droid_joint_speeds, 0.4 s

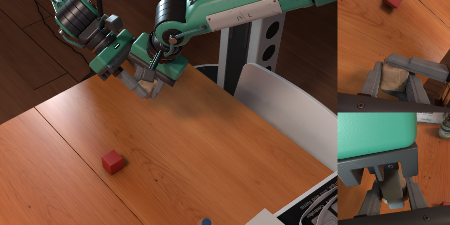R joints 66 -4 -61 77 92 -71 136, 531 265 173, -28 74 -61, 93 36 1, 35. L joints -43 127 36 117 117 -49 64, 532 265 170, 12 -30 -95, 35 -88 32, 35. Torso joints 526. Camera 1025 932 952, -44 -53 -72, -76 64 -1

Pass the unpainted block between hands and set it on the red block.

[0.00, 0.00, 0.00, 0.00, 0.00, 0.00, 0.00, 1.00, 0.00, 0.00, 0.00, 0.00, 0.01, -0.01, 0.00, 0.47, 0.000]
